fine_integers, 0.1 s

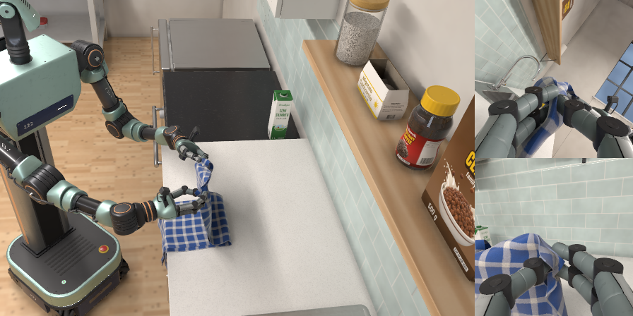R 776 52 1151, 45 89 -1, 89 -45 0, 0, tips 0 -7 146, 12 6 148, -12 5 147. L 660 187 1128, 85 -41 34, -53 -64 55, 0, tips 0 7 146, 12 -3 148, -12 -4 146. Camera 1348 -702 2194, -38 62 -68, 80 59 9
77571,5197,115067,-15525,-9493,-15429,0,0,-745,14586,1152,602,14755,-1151,508,14718,66033,18688,112803,14350,1233,17610,0,0,744,14571,1151,-321,14757,-1151,-377,14578

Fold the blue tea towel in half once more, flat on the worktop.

77556,5200,115073,-15524,-9494,-15431,0,0,1101,13625,1152,-984,14013,-1151,-993,14010,66022,18699,112793,14354,1232,17603,0,0,-1064,13636,1152,1230,13969,-1151,771,13988
